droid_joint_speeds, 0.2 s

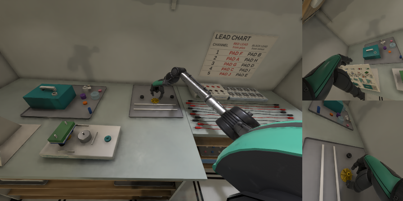R joints 44 49 -22 74 68 -66 -25, 604 -394 870, 0 0 -100, 91 41 0, 23, tips 15 20 124, 15 73 125, 6 43 74, -10 40 66, -21 39 60. L joints 99 37 -38 75 54 -108 19, 590 287 1250, 0 0 -100, -100 -1 0, 96, tips 15 12 123, 21 -106 124, 4 -106 125, -13 -107 122, -28 -104 102. Torso joints 245. Base. Head -31 33. Camera 131 -45 1308, 65 -43 -63, -50 -86 6

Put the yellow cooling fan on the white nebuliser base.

[0.19, -0.19, -0.08, -0.44, 0.19, -0.07, -0.62, 0.76, 0.000, 0.000, 0.000, 0.000, 0.000, 0.000, 0.000, 0.000, 0.000, 0.000, 0.000, 0.000, 0.000, 0.000, 0.000, 0.00, 0.00, 0.00, -0.01, 0.00, 0.01, -0.01, 0.00, 0.000, 0.000, 0.000, 0.000, 0.000, 0.000, 0.000, 0.000, 0.000, 0.000, 0.000, 0.000, 0.000, 0.000, 0.000, 0.000, 0.000, 0.000, 0.00, 0.00, 0.00]
